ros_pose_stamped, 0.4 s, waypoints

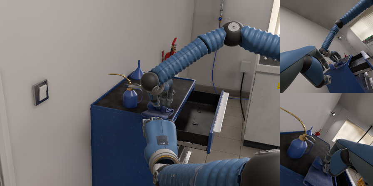R 781 -374 204, -1 -39 -92, -5 -92 39, 0, tips 26 60 198, 37 83 201, 7 82 198, -22 81 194. L 650 76 247, 32 -70 -64, -27 58 -77, 35, tips 26 -45 198, 37 -105 200, 7 -105 199, -22 -106 194. Camera 411 1042 840, 30 -88 -37, -94 -33 4
right_pose: {position: {x: 0.7810, y: -0.3736, z: 0.2036}, orientation: {x: 0.980, y: -0.024, z: 0.002, w: 0.199}}
right_gripper: {position: 0.0000}
right_thumb: {thumb_x: 0.0257, thumb_y: 0.0604, thumb_z: 0.1976}
right_index: {index_x: 0.0370, index_y: 0.0829, index_z: 0.2008}
right_middle: {middle_x: 0.0075, middle_y: 0.0818, middle_z: 0.1982}
right_ring: {ring_x: -0.0221, ring_y: 0.0805, ring_z: 0.1936}
left_pose: {position: {x: 0.6497, y: 0.0755, z: 0.2467}, orientation: {x: -0.195, y: 0.884, z: -0.416, w: 0.092}}
left_gripper: {position: 0.0345}
left_thumb: {thumb_x: 0.0262, thumb_y: -0.0446, thumb_z: 0.1979}
left_index: {index_x: 0.0369, index_y: -0.1049, index_z: 0.2000}
left_middle: {middle_x: 0.0070, middle_y: -0.1052, middle_z: 0.1992}
left_ring: {ring_x: -0.0220, ring_y: -0.1056, ring_z: 0.1941}

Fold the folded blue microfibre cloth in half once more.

right_pose: {position: {x: 0.7795, y: -0.3730, z: 0.1952}, orientation: {x: 0.990, y: -0.019, z: 0.035, w: 0.136}}
right_thumb: {thumb_x: 0.0302, thumb_y: 0.0923, thumb_z: 0.1850}
right_index: {index_x: 0.0355, index_y: 0.0606, index_z: 0.1918}
right_middle: {middle_x: 0.0080, middle_y: 0.0747, middle_z: 0.1944}
right_ring: {ring_x: -0.0221, ring_y: 0.0802, ring_z: 0.1935}
left_pose: {position: {x: 0.6492, y: 0.0748, z: 0.2470}, orientation: {x: -0.195, y: 0.884, z: -0.415, w: 0.092}}
left_gripper: {position: 0.0342}
left_thumb: {thumb_x: 0.0263, thumb_y: -0.0446, thumb_z: 0.1979}
left_index: {index_x: 0.0369, index_y: -0.1052, index_z: 0.2000}
